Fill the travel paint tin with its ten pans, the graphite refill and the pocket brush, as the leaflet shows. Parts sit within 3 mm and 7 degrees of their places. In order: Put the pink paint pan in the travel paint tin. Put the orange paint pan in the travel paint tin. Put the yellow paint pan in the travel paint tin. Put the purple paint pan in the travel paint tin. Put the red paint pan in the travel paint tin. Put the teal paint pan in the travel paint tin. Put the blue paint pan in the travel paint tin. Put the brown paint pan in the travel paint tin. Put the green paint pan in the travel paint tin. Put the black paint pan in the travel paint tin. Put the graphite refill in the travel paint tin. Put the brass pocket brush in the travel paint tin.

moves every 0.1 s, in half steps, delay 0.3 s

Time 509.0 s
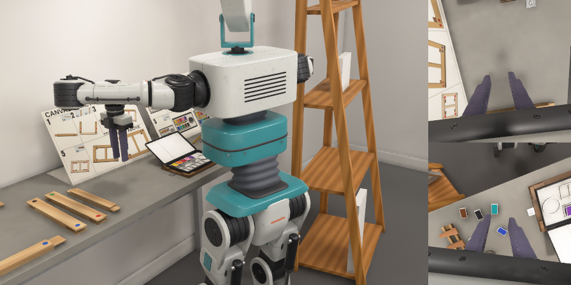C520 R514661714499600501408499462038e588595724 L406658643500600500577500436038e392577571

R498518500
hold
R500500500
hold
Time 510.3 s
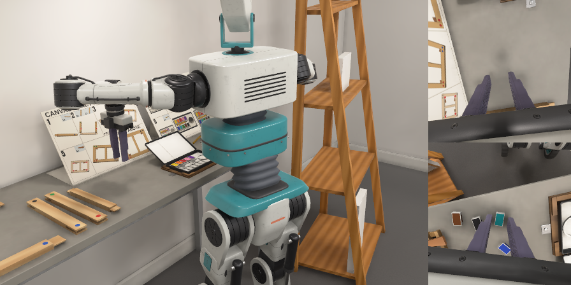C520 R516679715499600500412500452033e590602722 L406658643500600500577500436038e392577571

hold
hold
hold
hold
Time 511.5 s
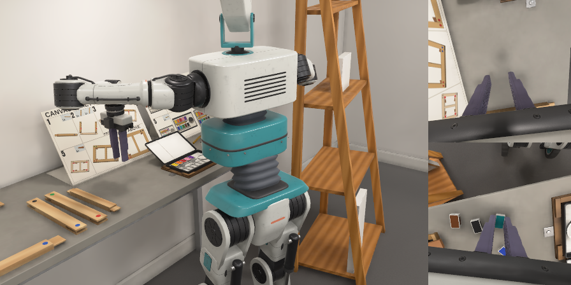C520 R517681715499600501412500452018e590603722 L406658643500600500577500436038e392577571

R485454484500496500500
R460458458500490500500
R455472455500490500500
R477488476
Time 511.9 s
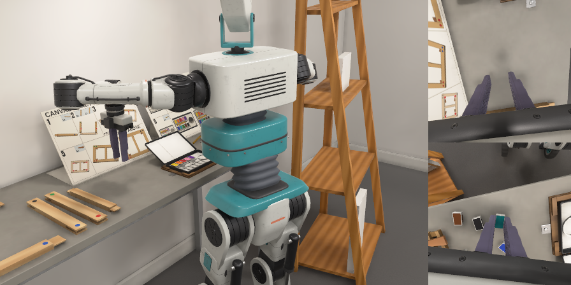C520 R516677715499600501413499452018e590601722 L406658643500600500577500436038e392577571

R495498495
hold
R500500500
R483498484500496500500
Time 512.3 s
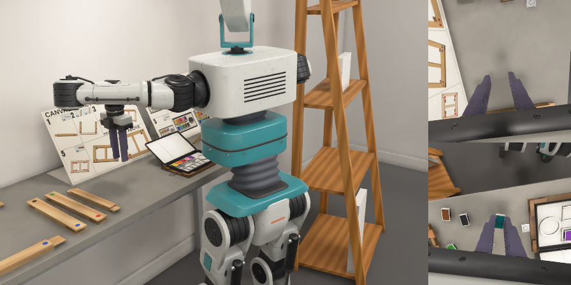C520 R510672708499600501415500447018e583601724 L406658643500600500577500436038e392577571

R455494453500490500500
R433492432500486500500
R423490422500486500500
R420490419500486500500
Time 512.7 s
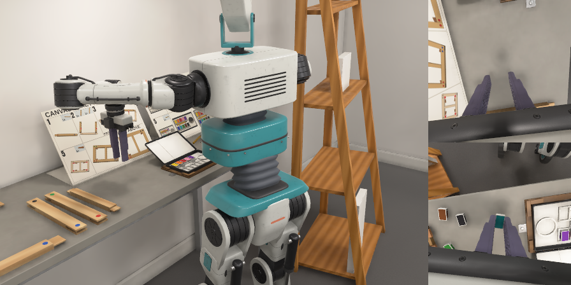C520 R507671705499600500416499445018e581602724 L406658643500600500577500436038e392577571

R422492419500484500500
R423492422500484502500
R425492422500486502500
R428494427500486502500
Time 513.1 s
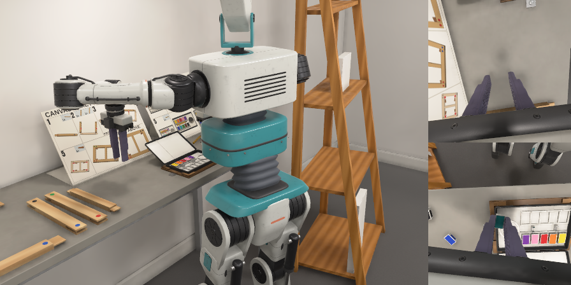C520 R490669688499600501423500436018e559605724 L406658643500600500577500436038e392577571

R431500432500484502500
R446514447500486502500e439514462
R470536469500492502500
R488546487500496502500
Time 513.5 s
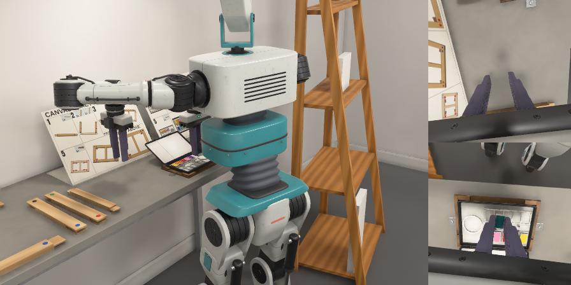C520 R474668671499600501431500428018e536606717 L406658643500600500577500436038e392577571

R498534498
R500518500
R500508500
R500502500
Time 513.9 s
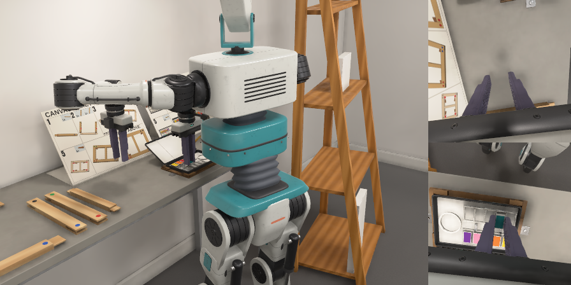C520 R468675665499600501435500424018e528610711 L406658643500600500577500436038e392577571

hold
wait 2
R498502500
R498508500
R500510500
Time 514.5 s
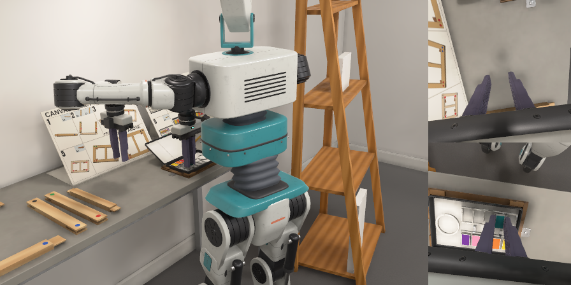C520 R469677665498600501435499424018e528611711 L406658643500600500577500436038e392577571

R500506500
hold
hold
R500500500500500500522
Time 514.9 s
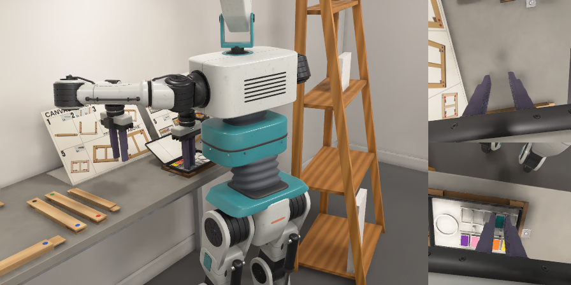C520 R468678665498600501435499424018e528611710 L406658643500600500577500436038e392577571

hold
hold
hold
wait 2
R500496500
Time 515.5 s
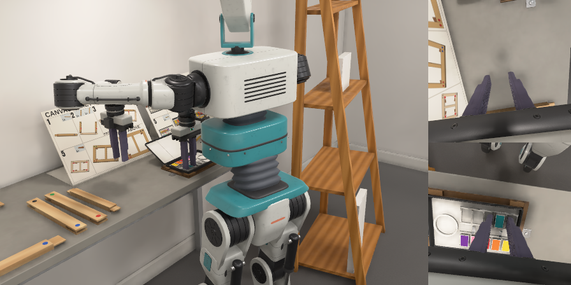C520 R468678665498600501435499424040e528611710 L406658643500600500577500436038e392577571

R500480500
R503458505500504500500
R516440530500516500500
R530432558500528498500
R537436572498534500500
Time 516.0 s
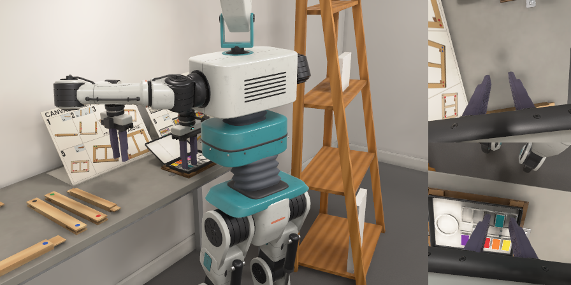C520 R468677665498600501435499424040e528611711 L406658643500600500577500436038e392577571

R541446576498536500500
R544452579500536498500
R543454583500534498500e566458533
R543468585500534498500e568462527
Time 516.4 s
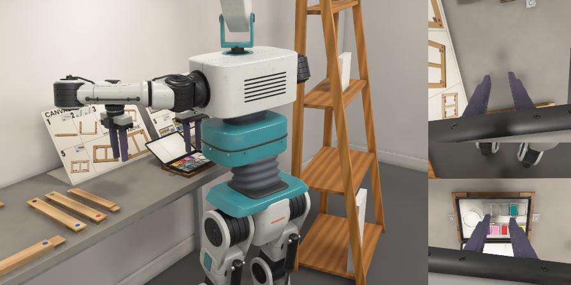C520 R474663676498600501422499437040e536604718 L406658643500600500577500436038e392577571

R544484588500534498500e571478520
R546504588500534500500
R547520586500534500500
R547532586500534498500
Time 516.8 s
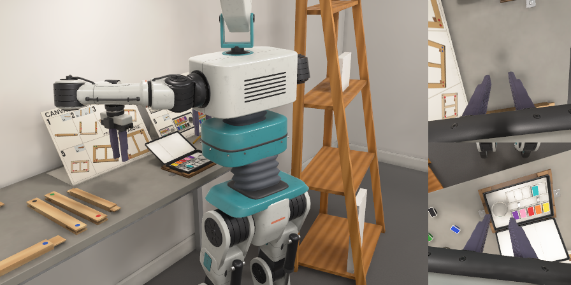C520 R483654694499600501408499460040e551597725 L406658643500600500577500436038e392577571

R545538586500534498500
R541544583502534500500
R539548574502534500500
R526554549500526500500
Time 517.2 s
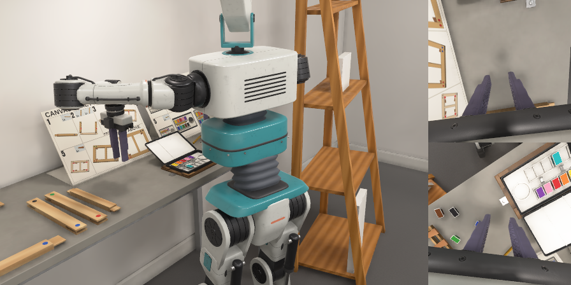C520 R493657713499600501401499485040e566597727 L406658643500600500577500436038e392577571

R510556521500516500500
R503544507
R500528500
R500512500502500500500
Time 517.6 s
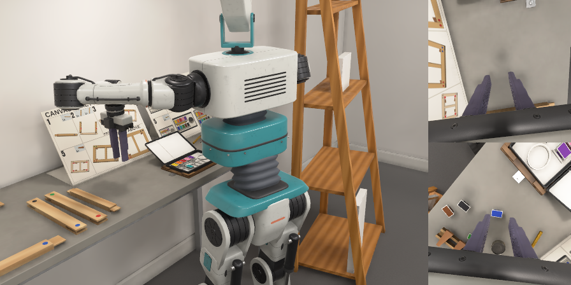C520 R501667728500600500400500509040e575600725 L406658643500600500577500436038e392577571

hold
hold
hold
R503508497500498500504
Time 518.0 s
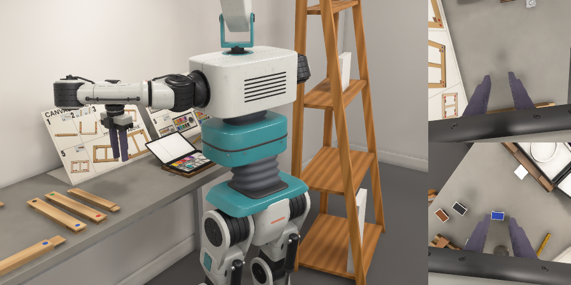C520 R501674729500600501401500512040e576603725 L406658643500600500577500436038e392577571

R505518495500496500500
R505526495
R503526497500498500500
R502522498
R500516498
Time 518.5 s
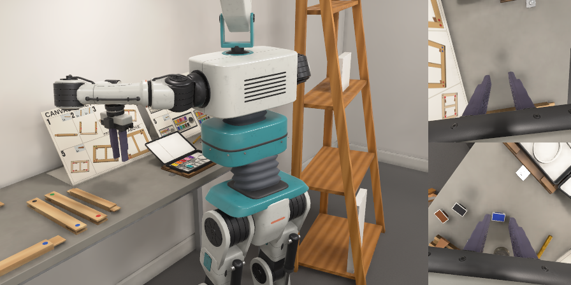C520 R502676728500600501401500510040e576603724 L406658643500600500577500436038e392577571

R498508500
hold
R500500500
hold
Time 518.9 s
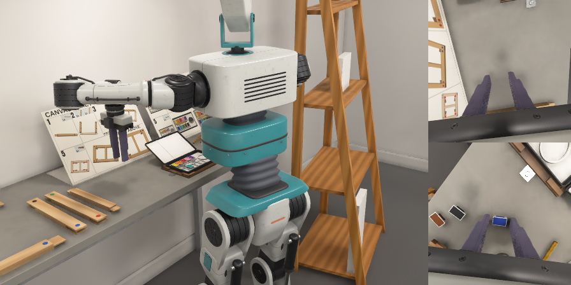C520 R502681728500600501400500509044e576605724 L406658643500600500577500436038e392577571

R500500500500500500481
hold
hold
hold
hold
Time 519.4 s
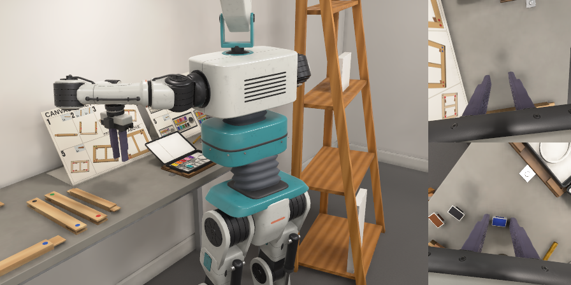C520 R502681728500600501400500509044e576605724 L406658643500600500577500436038e392577571

hold
R500496500500500500495
R502478500
R499460496500502500500
R483458467500510500500
R467464446500516500500
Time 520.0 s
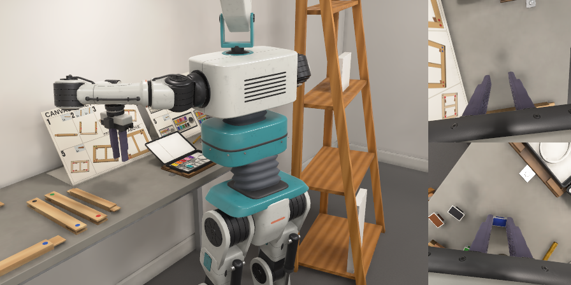C520 R502681727500600501400500509029e576605724 L406658643500600500577500436038e392577571

R475478458500512500500
hold
hold
hold
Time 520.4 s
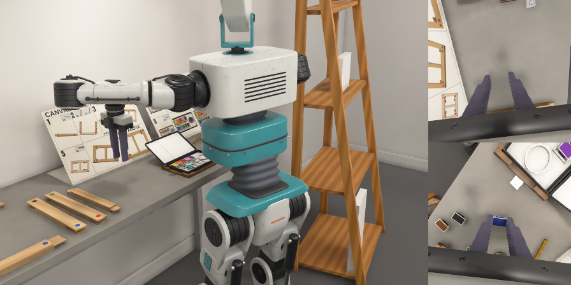C520 R498673721499600502401499516029e573603725 L406658643500600500577500436038e392577571

R477498464500508500500
R457494427500518498500
R448494411500522498500
R448494409500522500500
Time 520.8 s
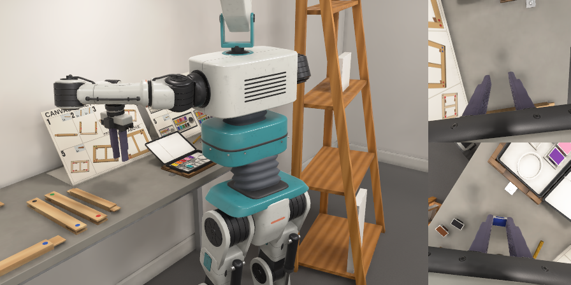C520 R497672719499600501402499518029e572603725 L406658643500600500577500436038e392577571

R447494406500522502500
R444492408500522502500
R445490406498522500500
R447490406498522500500
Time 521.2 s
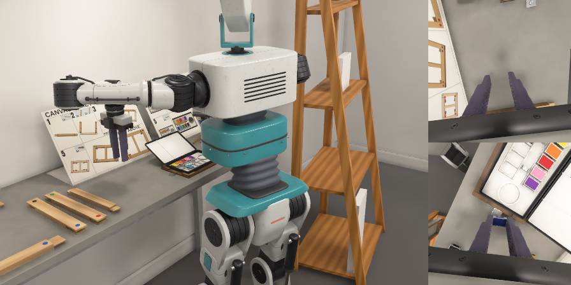C520 R487671702501600502405500532029e559607723 L406658643500600500577500436038e392577571

R450492409500522502500
R449494413500522502500
R451500416500522500500
R456508423500520500500
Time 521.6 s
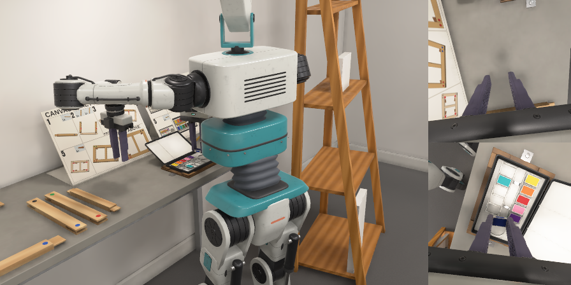C520 R475669681501600501412500548029e540610717 L406658643500600500577500436038e392577571

R472528451500514502500
R488544479500508502500
R499540496
R502526500500502502500
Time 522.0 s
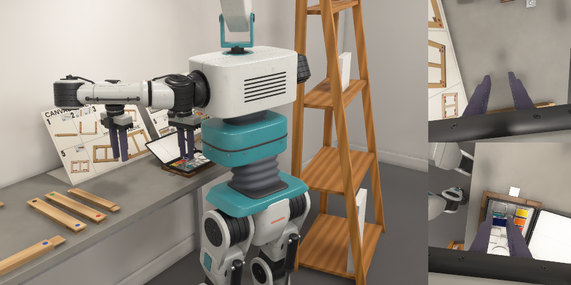C520 R465669663501600501421500562029e524612707 L406658643500600500577500436038e392577571

hold
R500502500
hold
hold
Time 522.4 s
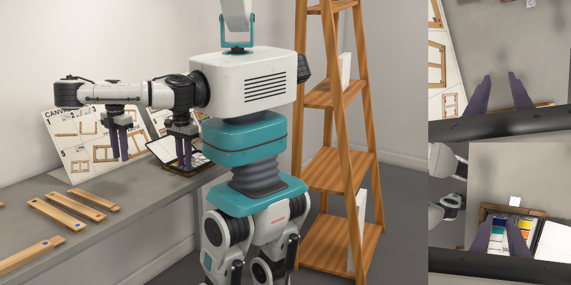C520 R464677660500600501424499565029e524616705 L406658643500600500577500436038e392577571

R500502502
hold
R500506500
R500510500
hold
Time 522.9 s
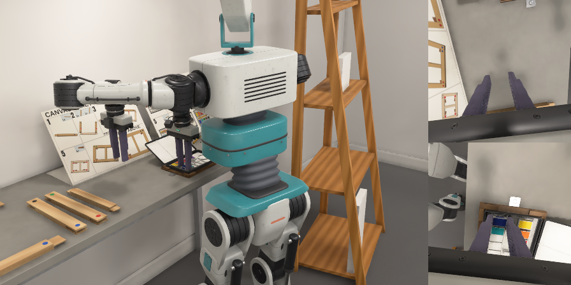C520 R463677660500600501424499565029e524616705 L406658643500600500577500436038e392577571

hold
hold
R500504500500500498515
R500504500500500498509
hold
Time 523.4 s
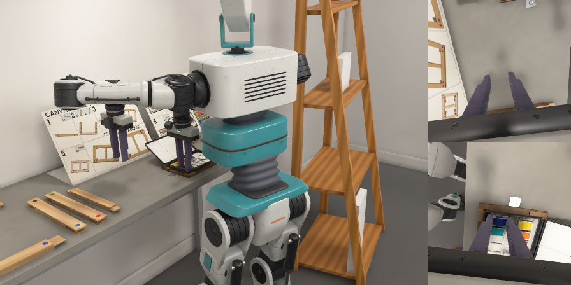C520 R463678660500600501424499565029e524616705 L406658643500600500577500436038e392577571

R500502500
R502488500
R500468500500498500500
R513450513500490500500
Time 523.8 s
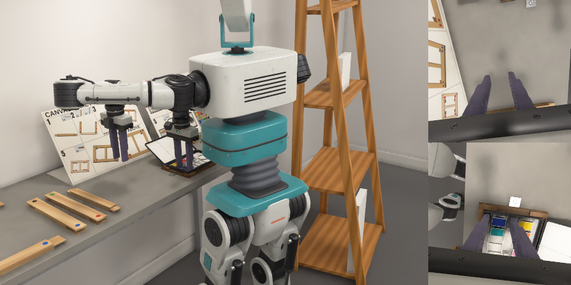C520 R463679660501600501424500565038e524616705 L406658643500600500577500436038e392577571

R539440537500476500500
R559442556500466500500e554448561
R566450564500462500500e568446562
R569458566498462498500
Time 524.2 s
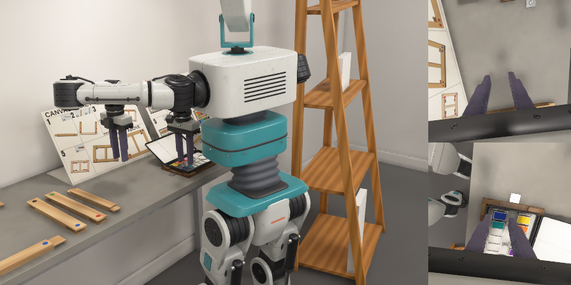C520 R466671662501600501420500560038e524613706 L406658643500600500577500436038e392577571

R573460569498462498500
R576460572500462498500
R574460572500462498500
R574470572500462498500
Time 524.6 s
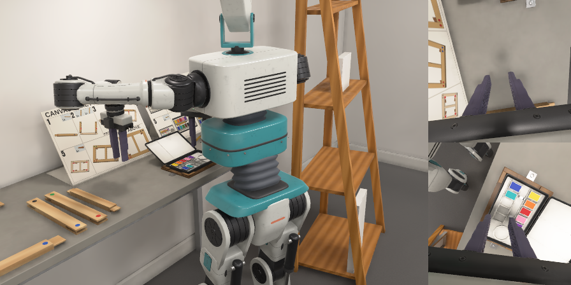C520 R480660676500600501407499536038e539604719 L406658643500600500577500436038e392577571

R573482576500464498500
R573496576500464498500
R574506574500462498500
R574518572500462498500
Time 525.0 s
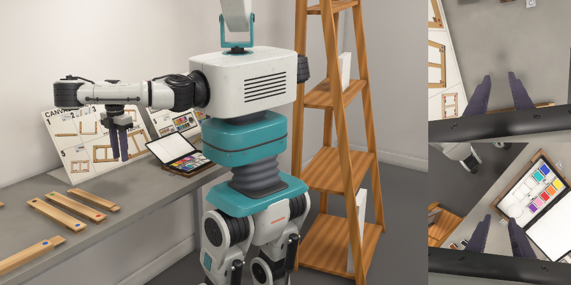C520 R497653692499600501400499508038e560597726 L406658643500600500577500436038e392577571

R575526570500464498500
R574530572500464498500
R574532572500462500500
R571534569502462500500
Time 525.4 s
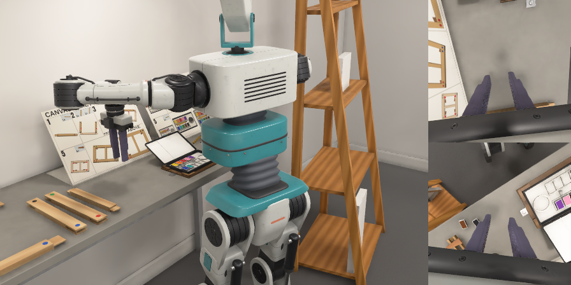C520 R513655708499600501402499480038e583594725 L406658643500600500577500436038e392577571

R567538566502462498500
R552546550500468498500
R528556529500478500500
R510550512502486500500
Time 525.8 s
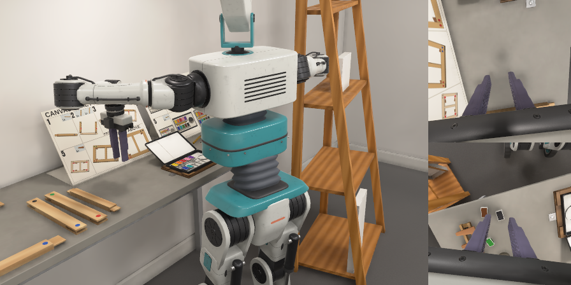C520 R529662724499600501411499454038e602593719 L406658643500600500577500436038e392577571

R502534502
R500518500
hold
R500502500
